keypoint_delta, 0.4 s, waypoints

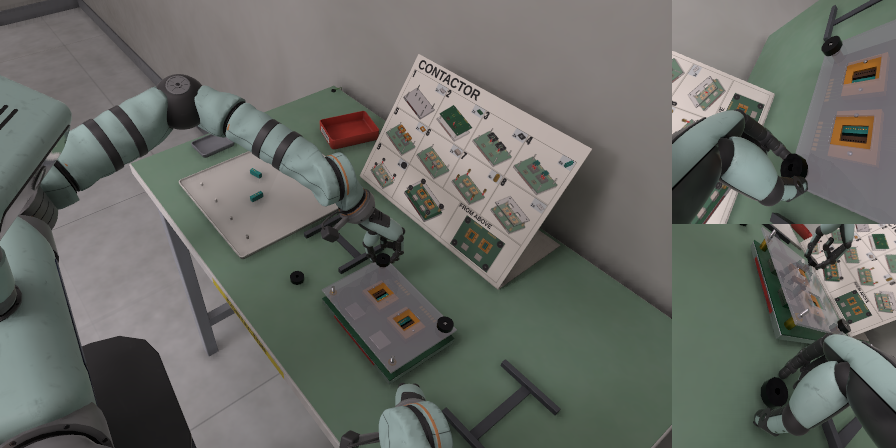R 100 774 350, 0 100 0, 24 0 97, 26, tips 13 13 104, 13 66 106, 6 36 62. L 88 726 644, -1 100 0, -100 -1 5, 11, tips 12 -22 104, 12 -55 106, 6 -37 55. Base. Camera 1647, 0 70 71, 100 0 0

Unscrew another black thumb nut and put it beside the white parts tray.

R500500500t500500500m500500499 L499499499518501483484501514t502488497i502514495m500499498 B500500500
